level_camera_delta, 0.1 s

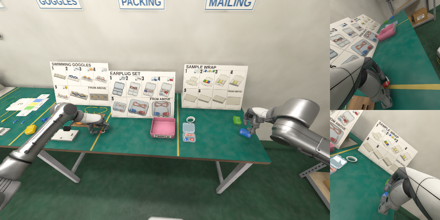R 390 473 383, 0 100 0, 7 0 100, 6, tips 17 35 122, 18 67 124, 7 47 80, -11 43 71. L -388 621 473, 0 100 0, -90 0 -44, 17, tips 16 -28 122, 17 -74 124, 6 -47 80, -11 -43 71. Base. Head 3 43. Camera 626, 0 68 73, 100 0 0

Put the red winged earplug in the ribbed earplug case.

R500500500500500500499t500500500i500499500m500501500r500500499 L500500500500500500497t501496500i501503500m500501501r500500500 B500500500
